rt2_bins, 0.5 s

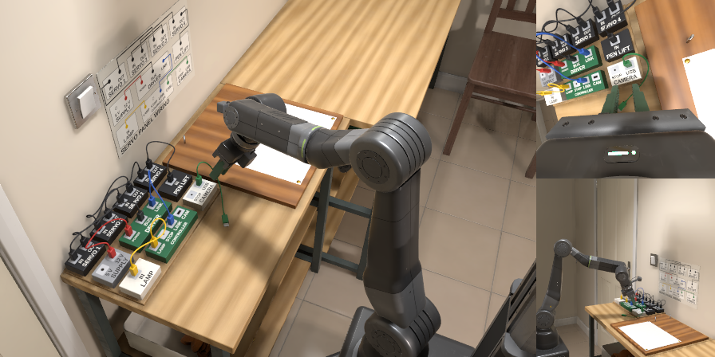R 571 -174 108, 47 16 -87, -17 -95 -27, 24. Base. Camera 99 615 1045, 27 -63 -72, -91 -40 1

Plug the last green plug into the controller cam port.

0 121 133 126 169 178 105 188 128 128 128
